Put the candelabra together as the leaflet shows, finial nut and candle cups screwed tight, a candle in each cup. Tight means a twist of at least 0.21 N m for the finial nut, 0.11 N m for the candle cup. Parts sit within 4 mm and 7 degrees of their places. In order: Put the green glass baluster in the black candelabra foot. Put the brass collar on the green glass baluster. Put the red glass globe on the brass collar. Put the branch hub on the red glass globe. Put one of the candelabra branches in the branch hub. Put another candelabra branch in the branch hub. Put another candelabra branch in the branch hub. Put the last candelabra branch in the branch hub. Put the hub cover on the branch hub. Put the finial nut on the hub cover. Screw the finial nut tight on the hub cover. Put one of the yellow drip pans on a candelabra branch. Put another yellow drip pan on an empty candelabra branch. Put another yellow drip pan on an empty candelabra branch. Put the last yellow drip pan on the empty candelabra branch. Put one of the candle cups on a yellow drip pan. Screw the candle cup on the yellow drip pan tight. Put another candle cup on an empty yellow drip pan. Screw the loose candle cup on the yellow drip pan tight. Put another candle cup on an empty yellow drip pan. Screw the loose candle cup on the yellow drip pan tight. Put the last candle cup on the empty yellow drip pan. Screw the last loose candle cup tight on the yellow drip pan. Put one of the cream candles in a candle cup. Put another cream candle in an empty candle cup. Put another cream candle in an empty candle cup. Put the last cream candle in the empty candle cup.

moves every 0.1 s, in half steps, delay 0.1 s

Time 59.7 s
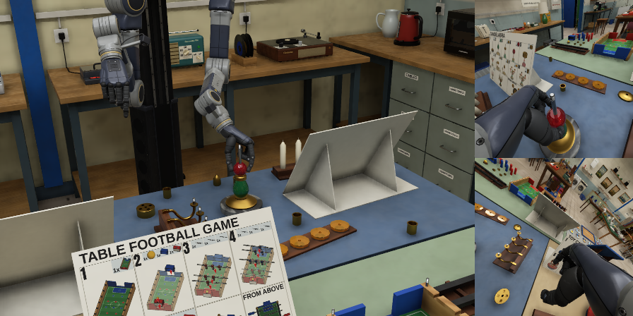C522 R418607610500600500529500404042t515508624i515586626m506544574r490540566l479539559e407615682 L498663629494587451401500513024t515480624i515427626m506455563r490457556l478458551e479612736

Lt500502500i500498500
Lt500503500i500497500
Lt500504500i500497500
Lt500511500i500489500m500501505r500500503l501502503
Lt500509500m500500506r500501504l500501503
Lm500500506r500502507l500501504
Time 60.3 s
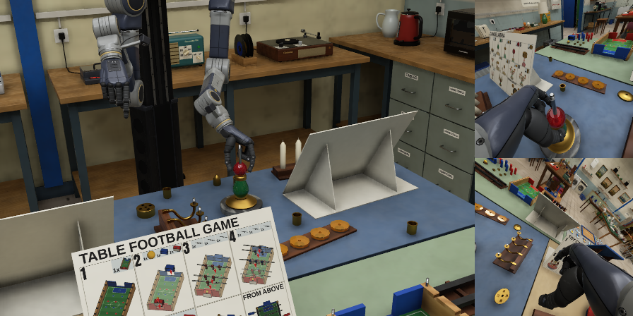C522 R417607610500600500529500404053t515500624i515593626m506544574r490540566l479539559e406615682 L498663629493587451401500513034t515487624i515420626m506455564r490458557l478458552e479612736

Lm500500506r500501504l500501502
R500504504 L501494502m500501505r500500503l500500502
R500532506500494496500 L501474502r500500502l501502503
R502564510502486493500 L502448506r500501503
R504588516503480490500 L511428522504502499500m500500501r500500502l501501503
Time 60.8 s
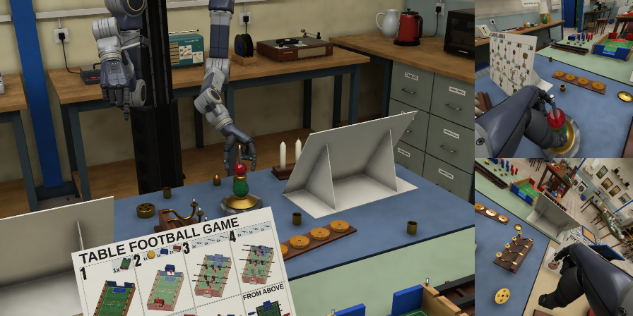C522 R417610610501600501531500405053t515500624i515593626m506544574r490540566l479539559e410615685 L498661629493587451401500513043t515493624i515413626m506456573r490459563l478460557e479612736

R505602517504478488500 L519416538506502500500r500500502
R504606520504478488500 L526418556508502499500r500500501
R504606520505478490500 L533426569510504498500
R504606520505478490500 L539436577510504498500
R504606520506476489500 L541442583510502498500
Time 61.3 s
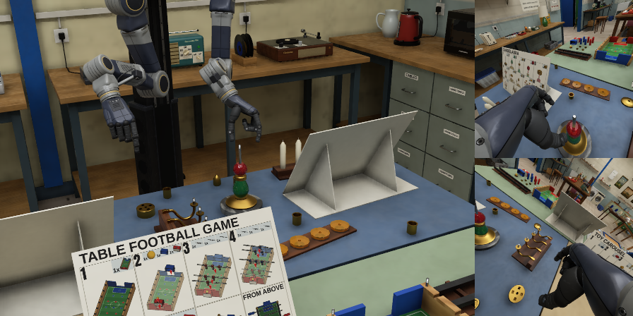C522 R419635614510599506547500412053t515500624i515593626m506544574r490540566l479539559e425613699 L502642638493589455401500515043t515493624i515413626m506456574r490460566l479461559e481614744

R504606522507476491500 L544448586510502498500
R504604522507476491500 L547452587512504498500
R504600522507478491500 L548456591512504498500
R503594518507478491500 L549460593510502498500
R504580516507480491500 L547464593510502498500
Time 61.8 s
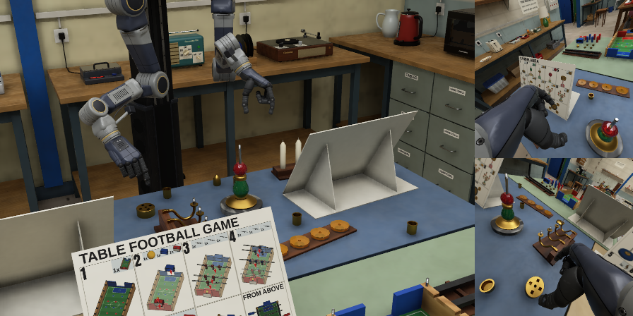C522 R421667620518597517567500426053t515500624i515593626m506544574r490540566l479539559e423613697 L515626663493593465402500519043t515493624i515413626m506456574r490460566l479461560e485615756

R503566514508482493500 L546466591510504498500
R502546510507484495500 L547468593510504498500
R500528506503488497500 L545470594512502498500
R499512503 L545470594511502496500
R499502503500498500500 L545472594509502496500
